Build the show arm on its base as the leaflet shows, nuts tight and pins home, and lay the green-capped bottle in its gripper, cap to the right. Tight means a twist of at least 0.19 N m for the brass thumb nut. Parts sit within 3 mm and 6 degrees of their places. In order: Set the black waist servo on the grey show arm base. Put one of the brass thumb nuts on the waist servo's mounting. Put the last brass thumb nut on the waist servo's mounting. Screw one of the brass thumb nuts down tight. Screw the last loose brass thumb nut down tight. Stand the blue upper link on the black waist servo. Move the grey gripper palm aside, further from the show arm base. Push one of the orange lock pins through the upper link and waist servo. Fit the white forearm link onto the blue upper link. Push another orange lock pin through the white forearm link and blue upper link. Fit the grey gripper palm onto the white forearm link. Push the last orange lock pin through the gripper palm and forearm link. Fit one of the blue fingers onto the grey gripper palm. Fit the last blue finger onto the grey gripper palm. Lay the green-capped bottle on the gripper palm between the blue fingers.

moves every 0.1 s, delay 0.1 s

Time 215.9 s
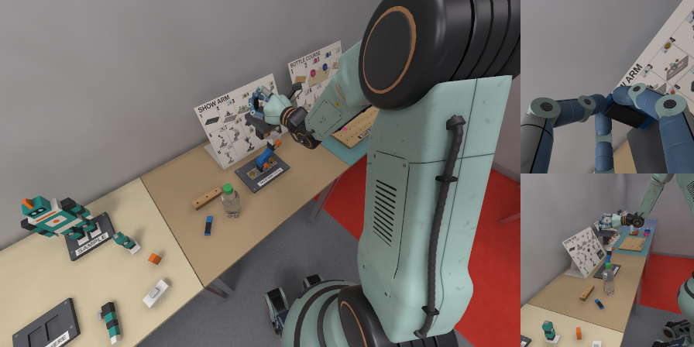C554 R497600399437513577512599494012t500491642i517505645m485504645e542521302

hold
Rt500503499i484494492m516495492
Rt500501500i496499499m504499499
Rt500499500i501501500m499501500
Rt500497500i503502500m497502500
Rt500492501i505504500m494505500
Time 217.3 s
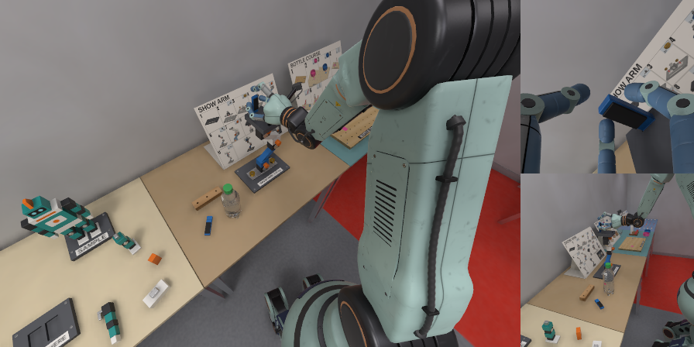C554 R497601399437513577513599494041t500471646i525514646m475514646e542521301

R507499492
R510498487
R511497485
R509498488
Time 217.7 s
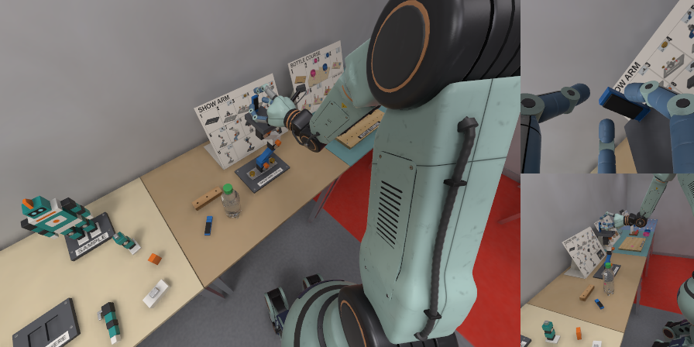C554 R500600396437513577513599494041t500471646i525514646m475514646e544520300

R505499494
hold
hold
R497501490499497500500m501500500
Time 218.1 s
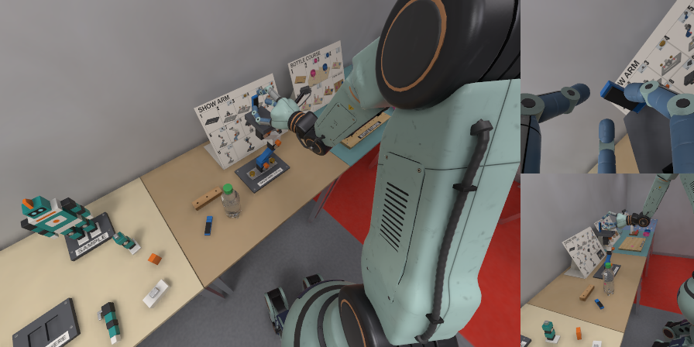C554 R502599393437513577513599494041t500471646i525514646m475514646e545519298

R492502478499492499500
R479504473498487498500
R465508472496483497500
R458511471495480496500
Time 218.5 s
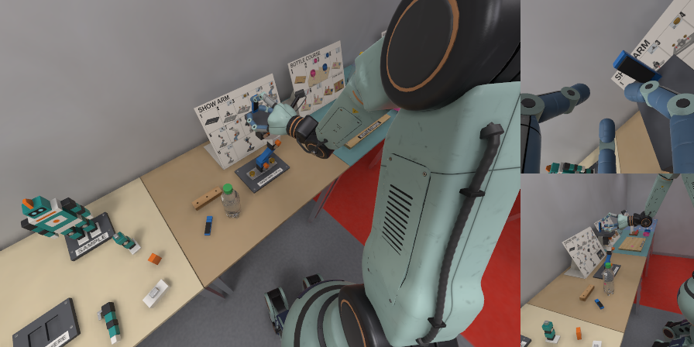C554 R495601383427516567515599493041t500471646i525514646m476514646e545517296

R458512470496479495500
R460513468496479494500
R462514466496479494500
R464514463496478493500
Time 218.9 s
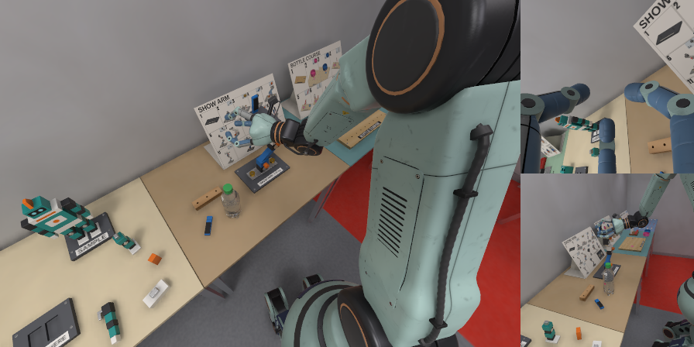C554 R480606371414524545524597493041t500471646i525514646m476514646e542518296

R467515461496478492500
R471516460497478491500
R474518458498477490500
R478519456498476488500
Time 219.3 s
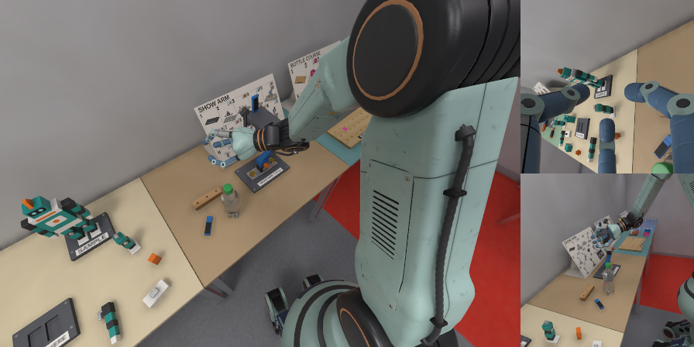C554 R465613353408536515537593498041t500471646i525514646m476514646e537519296

R482521454499475487500
R487522455500474486500
R491523455502473484500
R495524459504473483500
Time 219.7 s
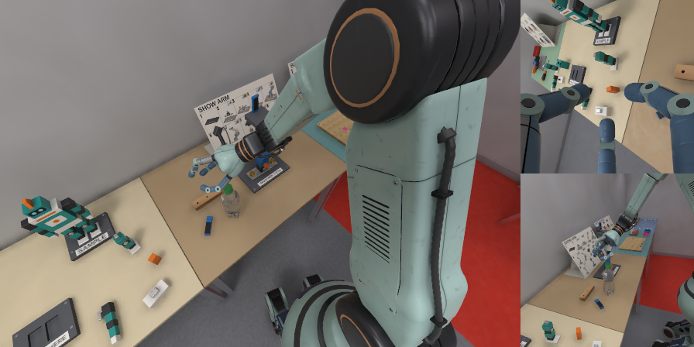C554 R457623331419556479553583516041t500471646i525514646m476514646e532520296

R499524463505473483500
R504523470508473483500
R506521476510474482500
R506519484512475483500
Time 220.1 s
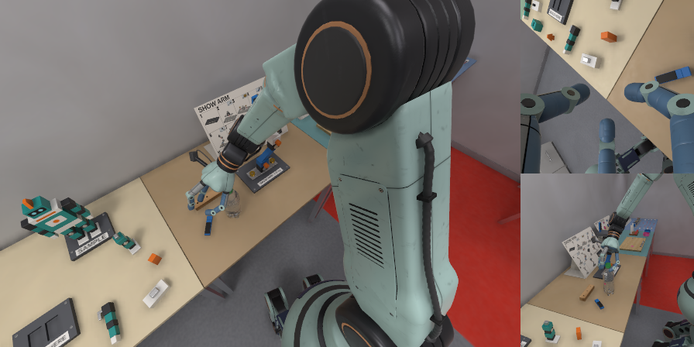C555 R459634315449576460559565547041t500471646i525514646m476514646e526521295

R505518491514475484500
R503517499517476486500
R500518505518477487500
R495529508518477489500
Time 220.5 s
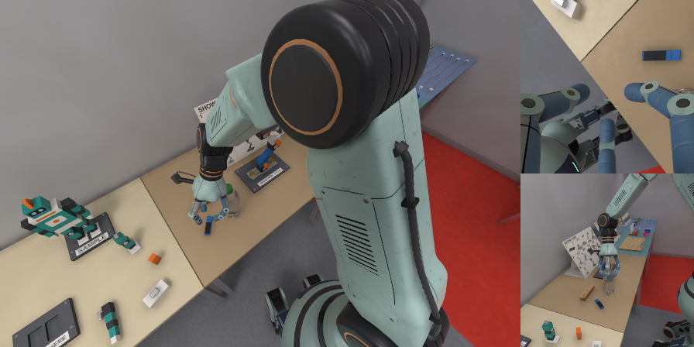C554 R461642312482592466548538579041t500471646i525514646m476514646e518522292

R488541510518478492500
R483548509516478496500
R481550505514478498500
R481549501512481499500
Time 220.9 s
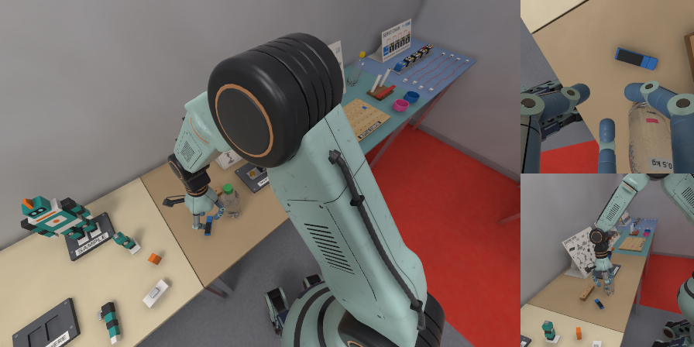C554 R456660317499599487521513597041t500471646i525514646m476514646e506530294

R482545499510484501500
R487538498506488501500
R494529498503494501500
R498516499502498501500
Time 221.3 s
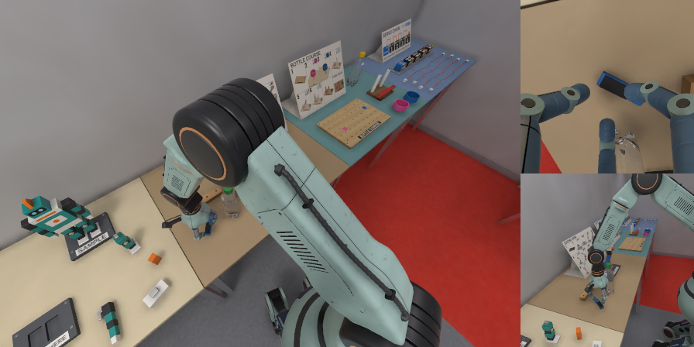C554 R450678317501600499500501600041t500471646i525514646m476514646e493542295

hold
hold
hold
R503509501500499500500
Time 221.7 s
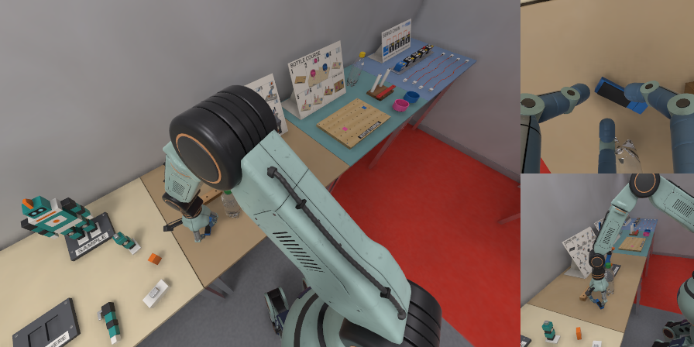C554 R449681317500600500499500600041t500471646i525514646m476514646e491545296

R506517502
R504518502
R501515501
R500512500
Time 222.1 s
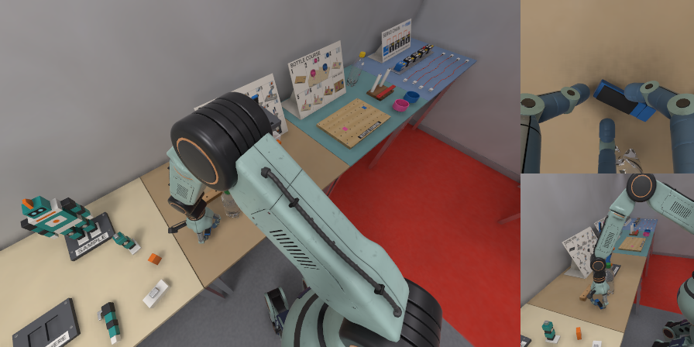C555 R451687317500600500498500600041t500471646i525514646m476514646e490549298

R500509500
R500504501
R501502500
hold
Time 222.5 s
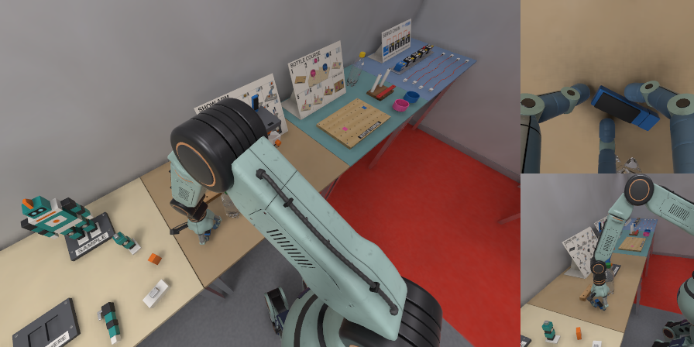C554 R451690317500600500498500600041t500471646i525514646m476514646e488551299

hold
hold
R499502500
R499504500
R499505500
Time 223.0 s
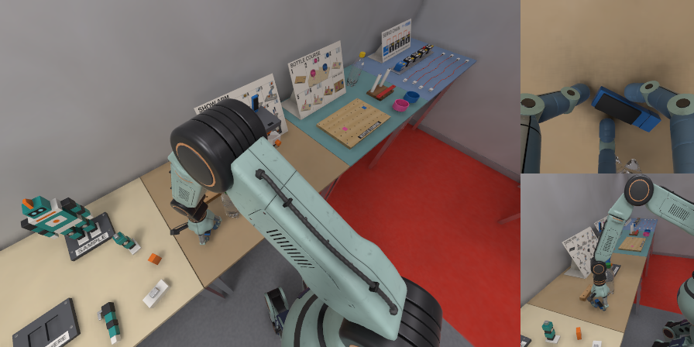C554 R451691317500600500498500600041t500471646i525514646m476514646e488552299

R500500500i500501501
Rm500501501
hold
hold
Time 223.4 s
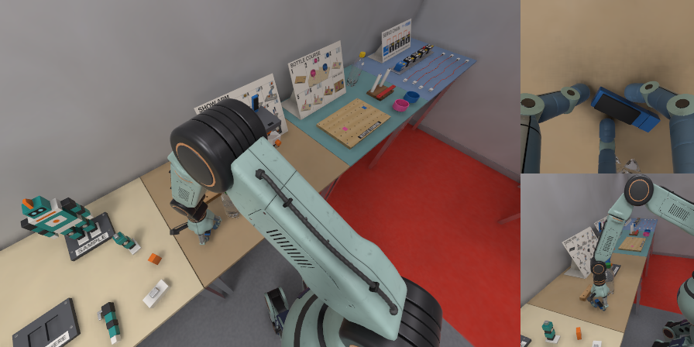C554 R451690317500600500498500600041t500471646i525514647m476514647e488552299

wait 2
Rt500505500i496497500m505497500
hold
Rt500505500i495497500m505497500
Rt500505500i495498500m505497500
Rt500505500i495498500m505497500
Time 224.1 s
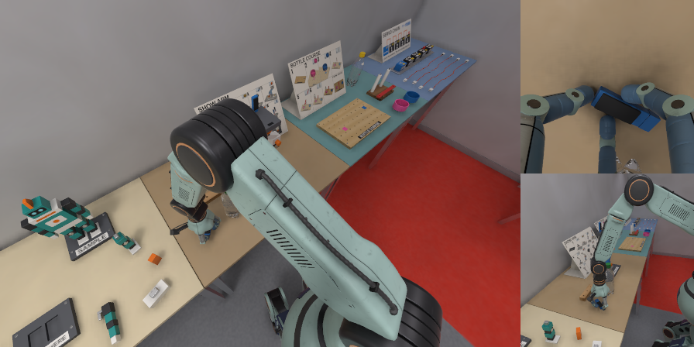C554 R451690317500600500498500600032t500476646i521512647m480512647e488552299

Rt500505500i495498500m505497500
Rt500501500i499499500m501499500
Rt500507497i490494495m510494495
Rt500514493i482489489m519489489
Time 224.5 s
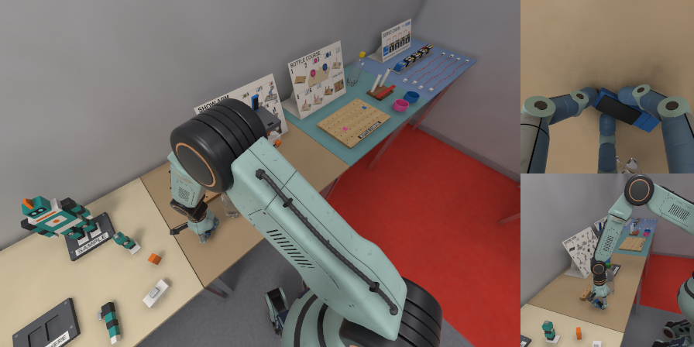C554 R451690317500600500498500600025t500480647i518511647m483510647e488552299

Rt500519490i476486485m524486484
Ri477488486
Rt500517491
hold
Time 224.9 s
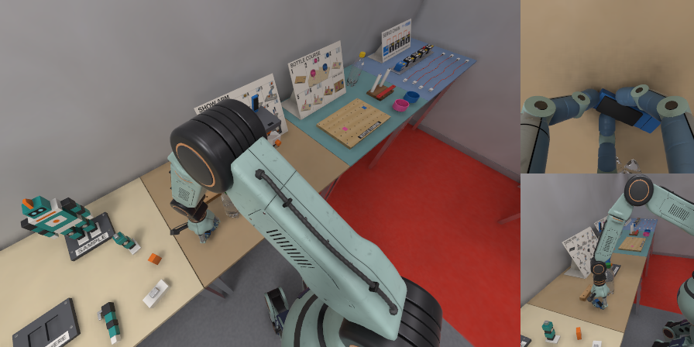C554 R451691317500600500498500600020t500482645i517509646m485509646e488552299

hold
R504487499499501500500
R509474497498503500500
R519465493496506500500
R528462488495509499500
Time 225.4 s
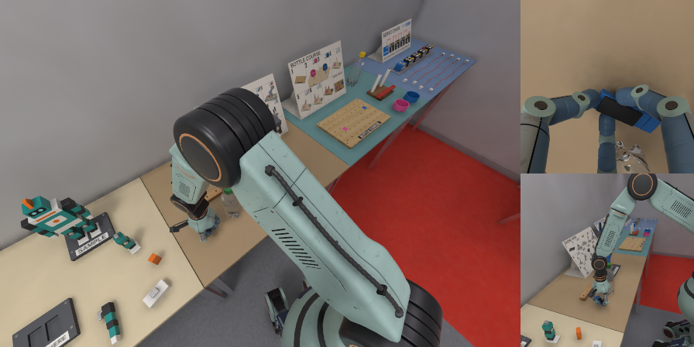C554 R453685317500600499500501600020t500483645i517509646m485509646e491547298

R533463484493511498500
R535466480492512499500
R536468477492512499500
R536469475492512499500
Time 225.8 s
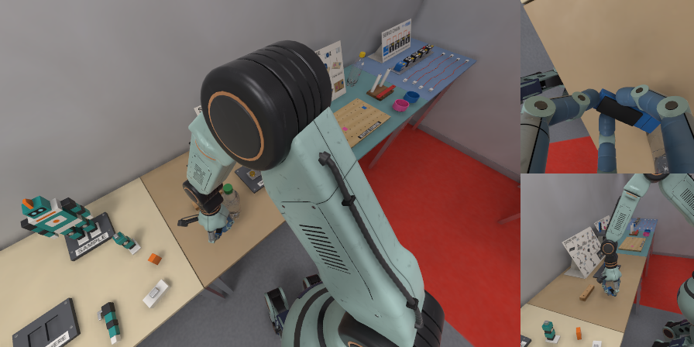C555 R468668309500599488518511598020t500483645i517509646m485508646e504532294

R535471473492512499500
R534472471492513500500t500516492i477489486m523489486
R533472468491515501500
R530474468489517501500
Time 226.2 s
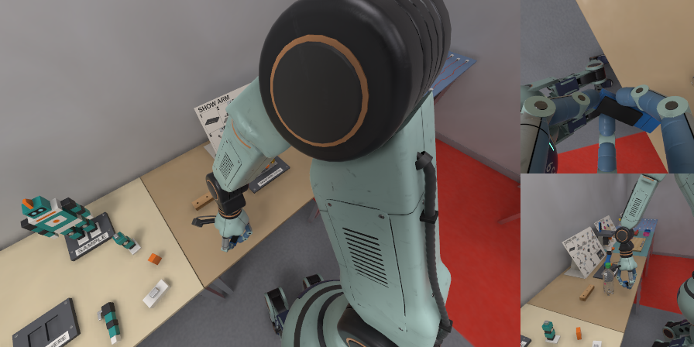C554 R483655296496597478536522591020t500483645i517509646m485509646e518520287

R517479477486521503500
R502484489484525505500
R491485500484526507500
R485485507485526509500
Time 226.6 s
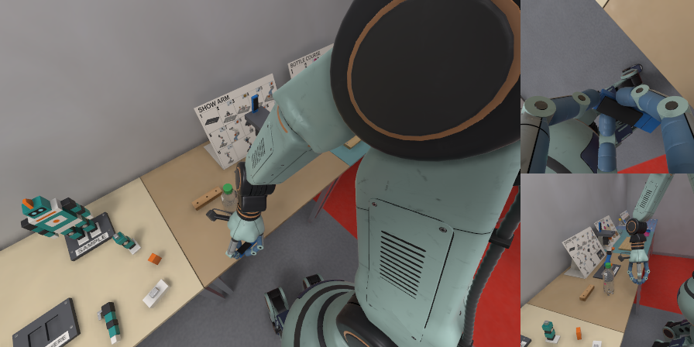C554 R488646288480591463561541568020t500483645i517509646m485509646e530513282

R481483515487527512500
R480481521489527513500
R481479528491526514500
R482478534493526516500
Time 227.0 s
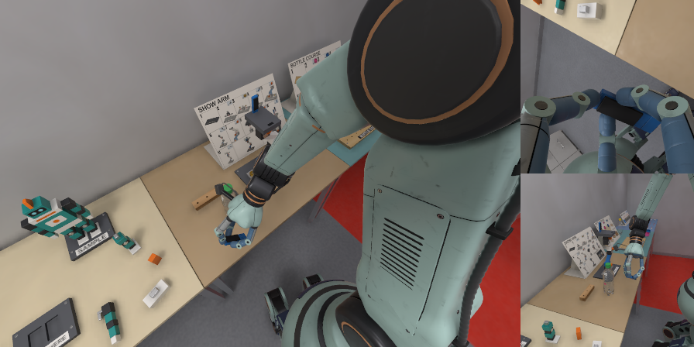C554 R479638295450577461571562532020t500483645i517509646m485509646e533513284

R485477540495526516500
R489477543497525516500
R494477544499523515500
R499477546500522514500
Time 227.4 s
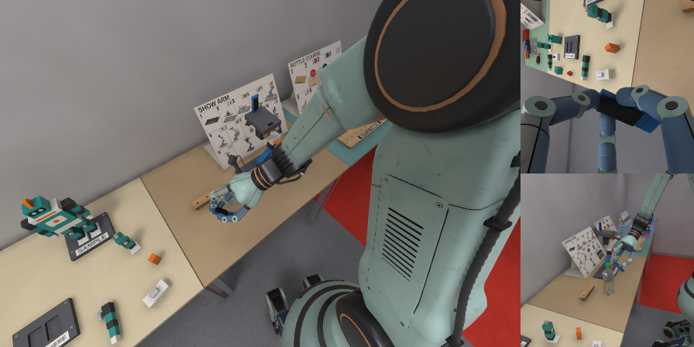C554 R472627313422560480561579502020t500483645i517509646m485509646e537514287

R503478546501521514500
R507479545503520513500
R511479545504520512500i476489486m524489485
R514478544504520511500
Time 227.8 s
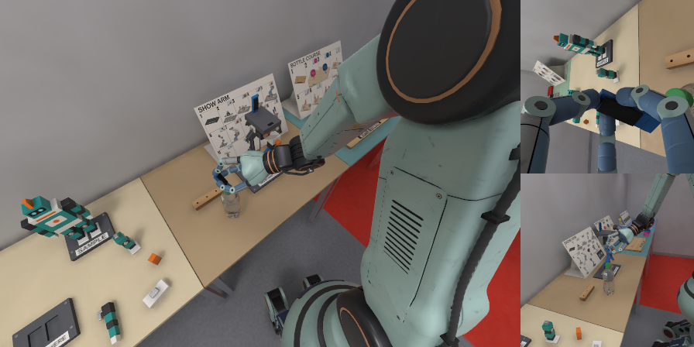C555 R474617334410543507542590487020t500483645i517509646m485509646e540514288

R518479543505519510500
R521479541505518509500
R524480539505518509500
R526480538506518508500
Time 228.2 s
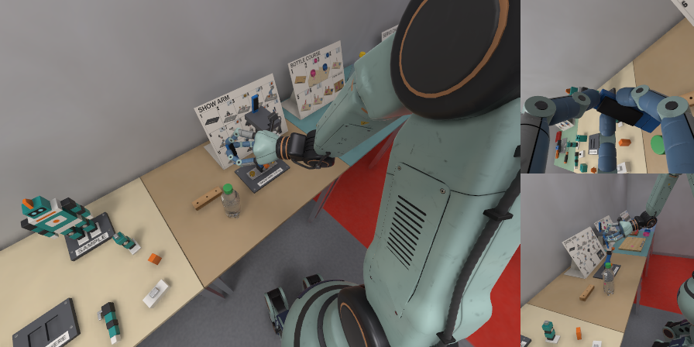C554 R482607354411529535524596484020t500483645i517509646m485509646e543514289

R529481536507518508500
R532481534507518507500
R534481532507518506500
R535482530507517506500
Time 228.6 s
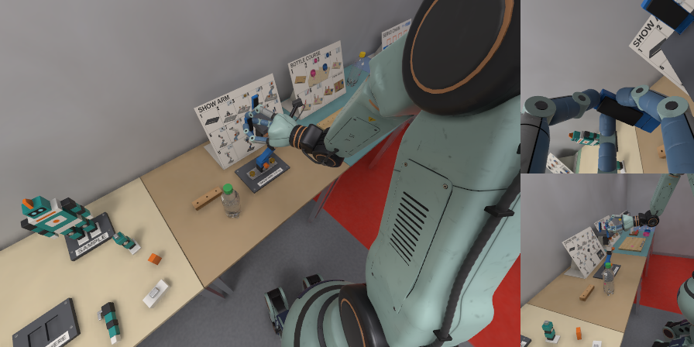C554 R496598370421515559510599489020t500483645i517509646m485509646e546514290

R535488526507516505500
R533495522506514504500t500515492i475490485
R523504514504510503500
R511510506502506502500
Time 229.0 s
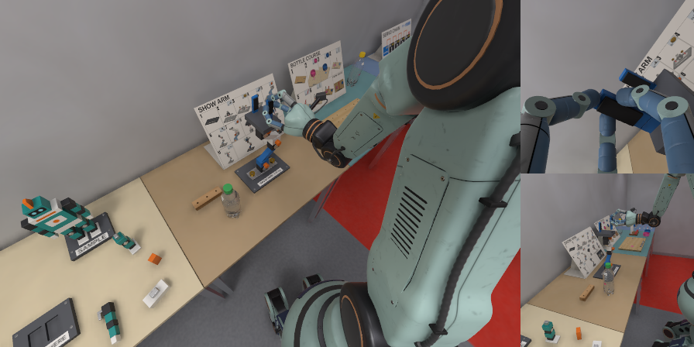C554 R510593381434504575502600496020t500483645i517510646m485509646e548515292

R503508502
hold
hold
hold
hold
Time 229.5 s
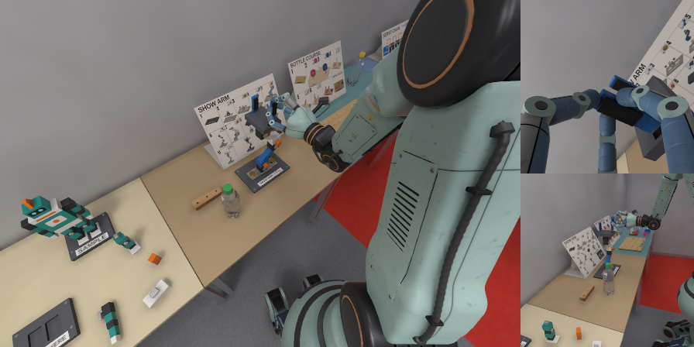C554 R513596383438501578500600498020t500483645i517510646m485509646e548517296

hold
R499502499501499499500
R498504498501498498500
R498505499501498498500
R498505499500498498500m525490485
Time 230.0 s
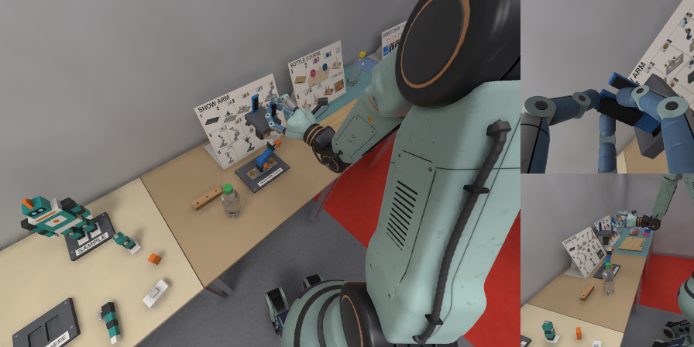C554 R512597382436502577502600499020t500483645i517510646m485509646e549517296

R498505499
R499505499500499499500
R500506500
R501506500
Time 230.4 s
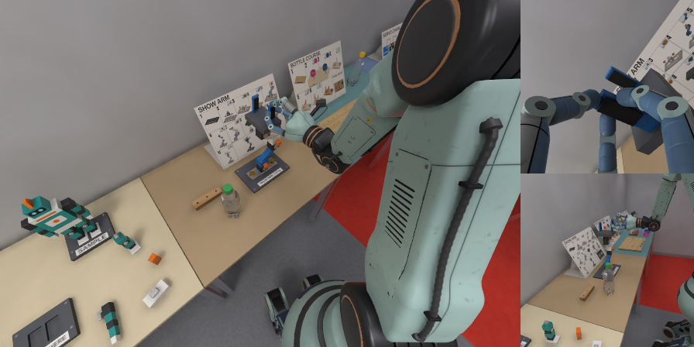C554 R511599382435503576503600499020t500483645i517510646m485509646e549518298

R500506500
R500505500
R500505501
R501505501
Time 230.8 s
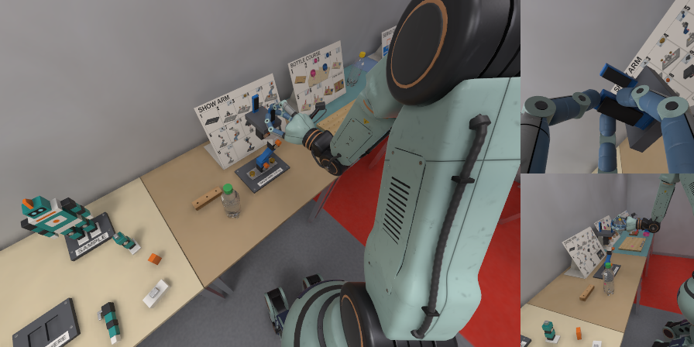C554 R512602382435503576504600499020t500483645i517510646m485509646e549520300

R501505500
R501505500
R501506501
R500500500
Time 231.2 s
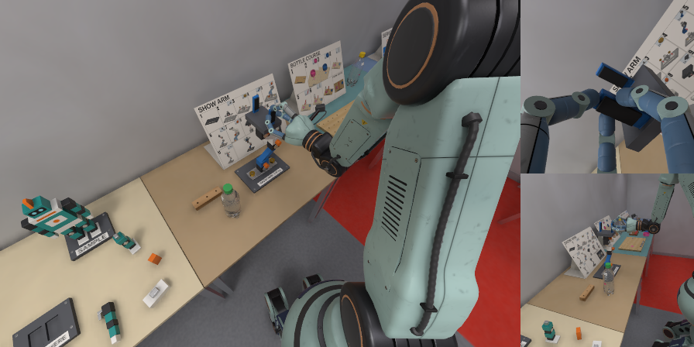C554 R512603382435502576503600500020t500482645i516509645m485508646e549521302

R499499500
hold
Rt500515493
hold
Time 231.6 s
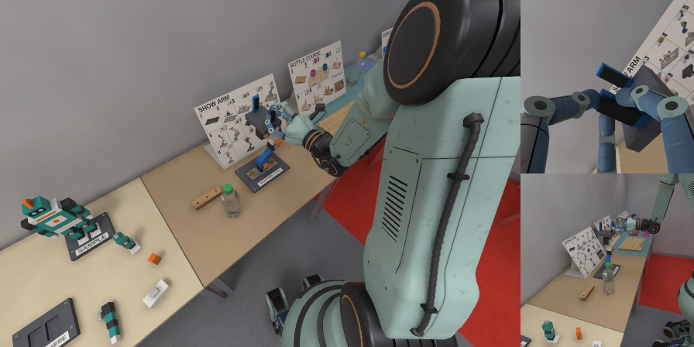C554 R512603382435503576503600499020t500482645i516509645m485508646e549521302

hold
hold
Rt500507497i487495494m514495494
Rt500500499i499500500m501500500
Rt500498500i502501500m498501500
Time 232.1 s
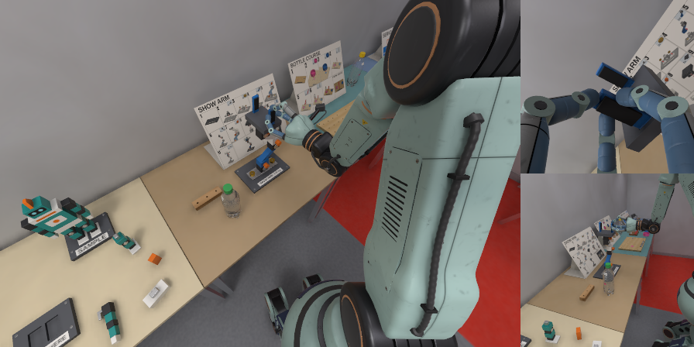C554 R512603382435503576503600499021t500482645i517510646m484509646e549521302

Rt500496500i503502500m497502500
Rt500492500i506504499m492505499
Rt500491501i507505501m491506500
Rt500494501i505503501m494504500
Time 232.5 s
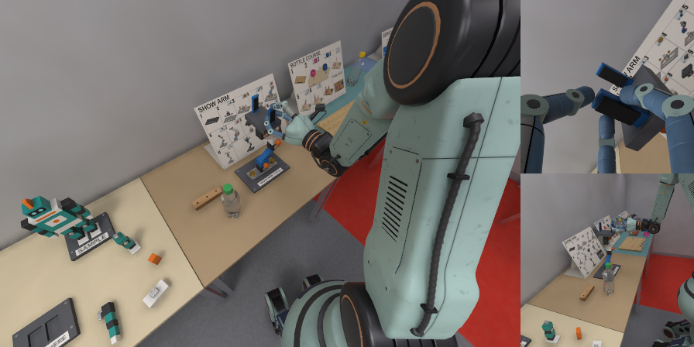C554 R512603382435503576504600499033t500475646i522512646m479512646e549521302

Rt500498501
hold
hold
R503499497
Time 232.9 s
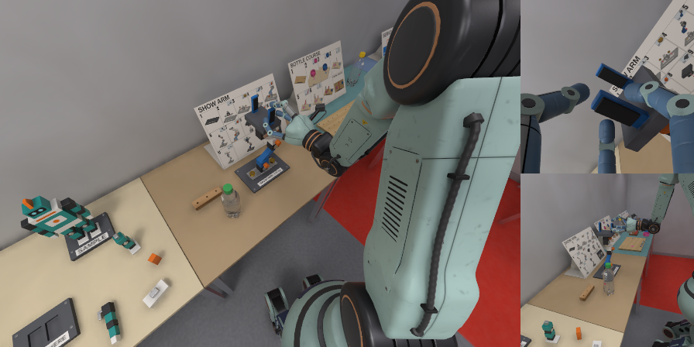C554 R512603382435503576504600499042t500471647i525514647m474514646e549521302

R508499490
R512499486
R512499486
R508500491
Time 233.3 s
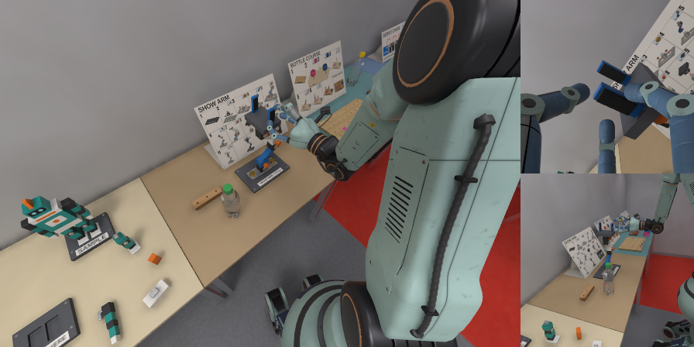C554 R515603378435503576504600499042t500471647i525514647m474514646e550520300

R503500496
hold
R500500500
hold
R502495497t500494500i505503500m495503500
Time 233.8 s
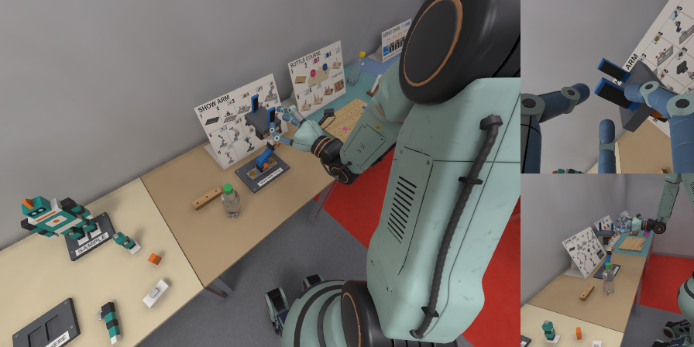C554 R517603376435503576504600499042t500471647i525514647m474514646e551519299

R506487491500499501500
R499479488499494503500
R481473491496486505500
R466473494493478507500
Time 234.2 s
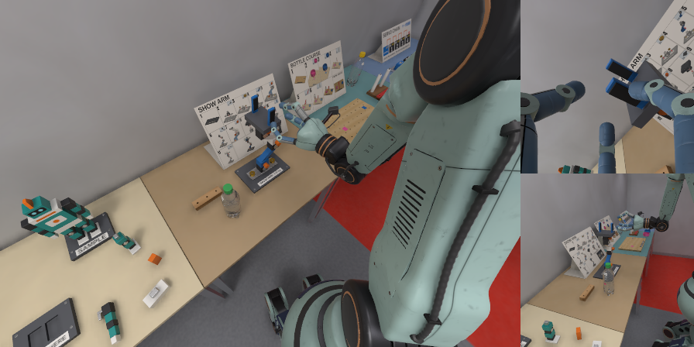C554 R517598373432502574502600499052t500466647i529517647m470517646e552516294

R458479493490473507500
R458486490488472504500
R462490487487472501500
R466493484485472497500
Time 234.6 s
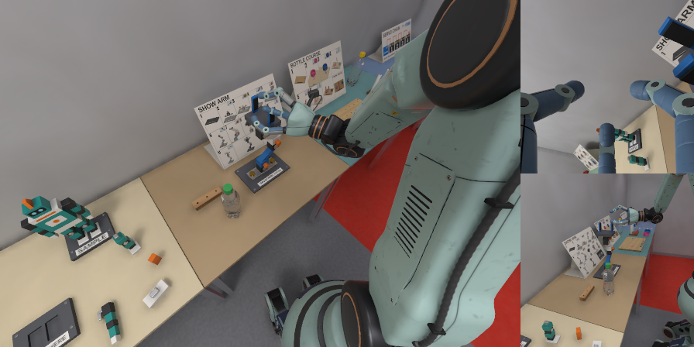C555 R500588368411504545496599484054t500465647i530517647m469517646e550515291

R472496483484473493500
R478499483484475489500
R484502484484478485500
R490505487484481481500
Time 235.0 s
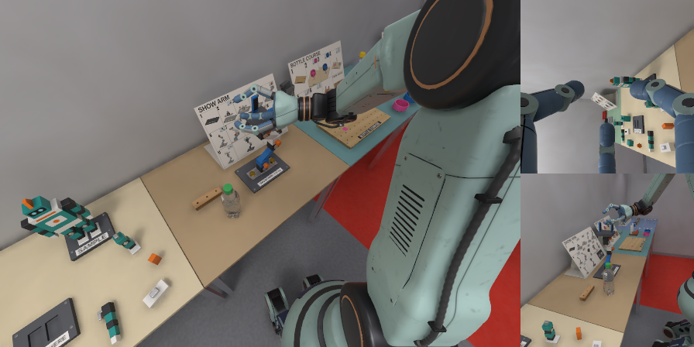C554 R489586361402516510512593466054t500465647i530517647m469517646e548516293

R496506490485483477500
R503506495487487474500
R508506500490491472500
R512505506492496470500
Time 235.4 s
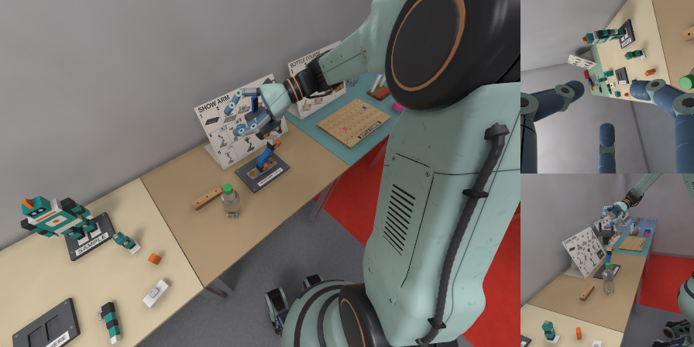C554 R486590354415547475553571454054t500465647i530517647m469517646e545517295

R515503511495500469500
R517500516498503470500
R520496520500506470500
R521491524503509470500
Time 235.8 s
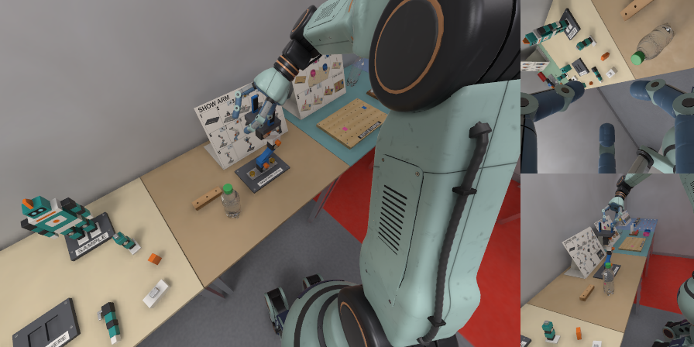C554 R493592359444576468578537450054t500465647i530517647m469517646e542518297

R522487527506512471500
R522483529509514473500
R521479531511516475500
R519486529512516478500
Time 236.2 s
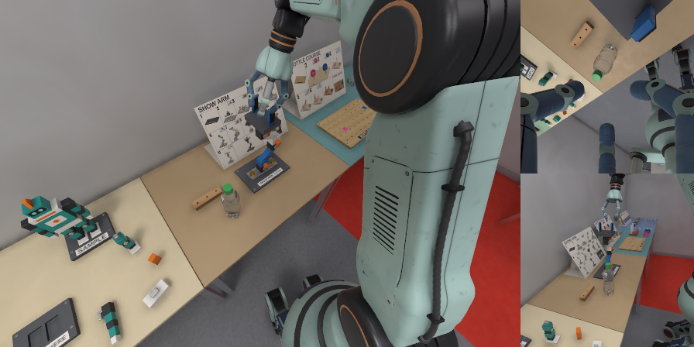C554 R502588369472594479579510440054t500465647i530517647m469517646e539520298

R515503523511513483500
R510516515508509490500
R504524506504504495500
R501521501
